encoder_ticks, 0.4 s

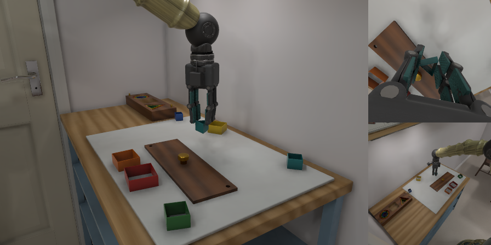R joints 154 18 -35 92 1 -56 -43, 636 -677 120, 0 -1 -100, 6 -100 1, 32. Torso joints 455. Base. Camera -43 -1012 358, 82 48 -32, 50 -87 -2
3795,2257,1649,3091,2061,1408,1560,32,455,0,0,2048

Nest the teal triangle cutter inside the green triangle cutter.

3759,2202,1714,3084,2101,1402,1630,27,455,0,0,2048
